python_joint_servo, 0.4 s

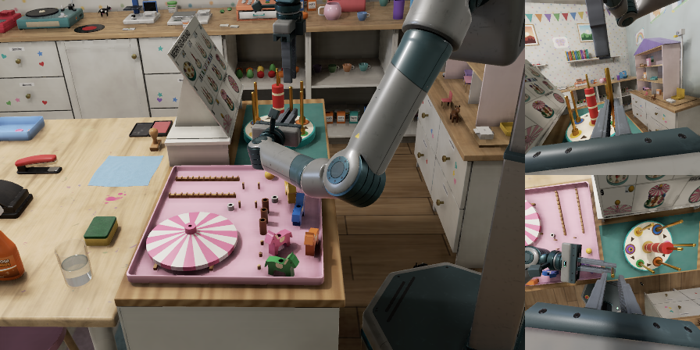R joints 80 1 -84 92 -100 96 76, 530 122 1035, 0 0 -100, 24 -97 0, 26. L joints 10 38 -31 92 135 -51 79, 528 121 921, 24 -97 -1, -97 -24 0, 9. Torso joints 823. Base. Camera -224 1376 1570, 49 -71 -50, -84 -54 -5
right.servo_j([1.395, 0.017, -1.468, 1.606, -1.748, 1.678, 1.328])
right.gripper.move(0.026)
left.servo_j([0.171, 0.671, -0.547, 1.601, 2.354, -0.887, 1.381])
left.gripper.move(0.009)
torso.move(0.823)
base.move(0.000, 0.000, 0.000)

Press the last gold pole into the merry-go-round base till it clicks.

right.servo_j([1.345, 0.021, -1.509, 1.599, -1.800, 1.635, 1.322])
left.gripper.move(0.000)
